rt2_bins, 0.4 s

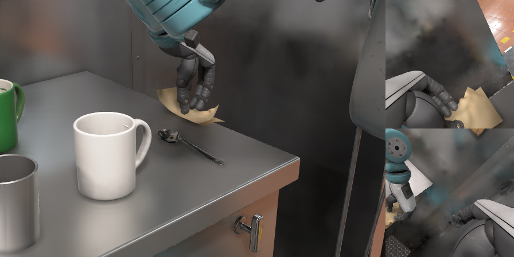R 398 -96 216, 0 0 -100, 100 0 0, 96, tips 15 -12 123, 21 106 124, 4 106 125. L 493 38 13, 1 9 -100, -11 99 9, 17, tips 15 -31 124, 21 -63 125, 4 -63 125. Camera -209 740 400, 65 -65 -40, -70 -71 2

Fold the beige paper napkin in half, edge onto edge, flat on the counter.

0 128 128 128 128 128 128 0 128 128 128 128 128 128 128 128 128 127 126 125 178 122 119 210 128 128 128 128 128 128 128 128 128
